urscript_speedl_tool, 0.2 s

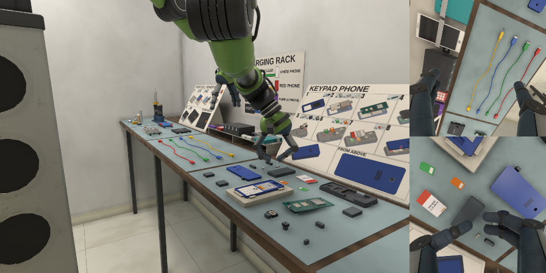R 206 240 729, -1 100 0, -94 0 35, 16, tips 0 -17 129, 12 16 131, -12 16 130. L 83 93 1048, 0 100 0, -74 0 -68, 126, tips 0 75 145, 12 -74 147, -12 -74 147. Base. Camera 280, 0 21 98, 100 2 0

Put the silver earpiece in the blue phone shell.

speedl(in_tool([-0.050, -0.011, 0.006, 0.01, 0.03, -0.73]), a=5) # right
rq_move(223) # right
set_thumb([0.000, 0.000, 0.000]) # right
set_index([0.000, 0.000, 0.000]) # right
set_middle([0.000, 0.000, 0.000]) # right
speedl(in_tool([0.000, 0.000, 0.000, 0.00, 0.00, 0.00]), a=5) # left
rq_move(0) # left
set_thumb([0.000, 0.000, 0.000]) # left
set_index([0.000, 0.000, 0.000]) # left
set_middle([0.000, 0.000, 0.000]) # left
set_base([0.000, 0.000, 0.00])
